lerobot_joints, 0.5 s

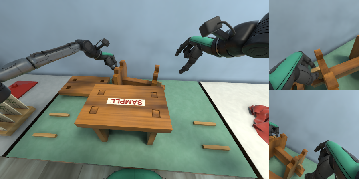R joints 106 78 -83 135 -119 60 -110, 479 -182 1141, 33 26 -91, 94 -2 33, 51, tips 15 2 125, 15 92 126, 6 43 74, -10 40 66, -21 39 59. L joints 92 39 -88 71 94 -47 25, 658 123 993, -9 -37 -92, -98 22 1, 0, tips 15 -37 124, 16 -58 125, 7 -45 63, -10 -43 56, -22 -42 51. Torso joints 272. Base. Head 0 39. Camera 127 0 1329, 71 0 -70, 0 -100 0
{"right_j1.pos": 106.4, "right_j2.pos": 78.4, "right_j3.pos": -83.2, "right_j4.pos": 134.8, "right_j5.pos": -119.4, "right_j6.pos": 60.1, "right_j7.pos": -110.3, "right_grip.pos": 53, "right_thumb_x.pos": 15.2, "right_thumb_y.pos": 1.8, "right_thumb_z.pos": 124.7, "right_index_x.pos": 14.9, "right_index_y.pos": 92.0, "right_index_z.pos": 125.5, "right_middle_x.pos": 6.4, "right_middle_y.pos": 43.4, "right_middle_z.pos": 74.3, "right_ring_x.pos": -9.7, "right_ring_y.pos": 39.8, "right_ring_z.pos": 66.0, "right_little_x.pos": -21.4, "right_little_y.pos": 38.8, "right_little_z.pos": 59.2, "left_j1.pos": 91.6, "left_j2.pos": 39.0, "left_j3.pos": -87.6, "left_j4.pos": 71.3, "left_j5.pos": 93.9, "left_j6.pos": -47.2, "left_j7.pos": 24.6, "left_grip.pos": 0, "left_thumb_x.pos": 14.9, "left_thumb_y.pos": -37.5, "left_thumb_z.pos": 124.0, "left_index_x.pos": 16.1, "left_index_y.pos": -58.0, "left_index_z.pos": 125.0, "left_middle_x.pos": 6.7, "left_middle_y.pos": -44.9, "left_middle_z.pos": 63.1, "left_ring_x.pos": -10.1, "left_ring_y.pos": -43.2, "left_ring_z.pos": 55.8, "left_little_x.pos": -21.9, "left_little_y.pos": -41.5, "left_little_z.pos": 51.1, "t1.pos": 271.9, "forward.pos": 0.0, "left.pos": 0.0, "turn_left.pos": 0.0, "pan.pos": 0.0, "tilt.pos": 39.1}

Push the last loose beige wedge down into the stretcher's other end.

{"right_j1.pos": 106.4, "right_j2.pos": 78.4, "right_j3.pos": -83.2, "right_j4.pos": 134.8, "right_j5.pos": -119.4, "right_j6.pos": 60.1, "right_j7.pos": -110.3, "right_grip.pos": 53, "right_thumb_x.pos": 15.3, "right_thumb_y.pos": 2.0, "right_thumb_z.pos": 124.6, "right_index_x.pos": 15.1, "right_index_y.pos": 92.3, "right_index_z.pos": 125.8, "right_middle_x.pos": 5.7, "right_middle_y.pos": 43.5, "right_middle_z.pos": 74.3, "right_ring_x.pos": -9.7, "right_ring_y.pos": 39.9, "right_ring_z.pos": 65.8, "right_little_x.pos": -21.2, "right_little_y.pos": 38.8, "right_little_z.pos": 59.2, "left_j1.pos": 90.3, "left_j2.pos": 39.0, "left_j3.pos": -87.8, "left_j4.pos": 71.5, "left_j5.pos": 93.1, "left_j6.pos": -45.8, "left_j7.pos": 24.8, "left_grip.pos": 0, "left_thumb_x.pos": 19.9, "left_thumb_y.pos": -64.5, "left_thumb_z.pos": 112.0, "left_index_x.pos": 20.9, "left_index_y.pos": -32.1, "left_index_z.pos": 112.2, "left_middle_x.pos": 6.7, "left_middle_y.pos": -45.0, "left_middle_z.pos": 63.1, "left_ring_x.pos": -10.4, "left_ring_y.pos": -42.6, "left_ring_z.pos": 56.0, "left_little_x.pos": -21.4, "left_little_y.pos": -41.3, "left_little_z.pos": 51.0, "t1.pos": 272.0, "forward.pos": -0.1, "left.pos": 0.0, "turn_left.pos": 0.0, "pan.pos": 0.0, "tilt.pos": 39.1}
